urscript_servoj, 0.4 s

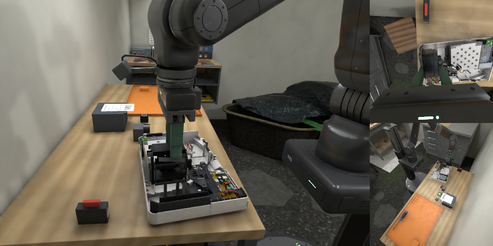R joints -24 37 81 0 63 13, 557 147 162, 0 0 -100, 18 -98 0, 36. Torso joints 490. Camera 566 523 379, -7 -91 -41, -100 6 5
servoj([-0.4125, 0.6384, 1.4074, 0.0019, 1.0980, 0.2298])
rq_move(172)
set_torso([0.490])

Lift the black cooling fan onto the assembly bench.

servoj([-0.3663, 0.6152, 1.4468, 0.0017, 1.0819, 0.1838])
rq_move(195)
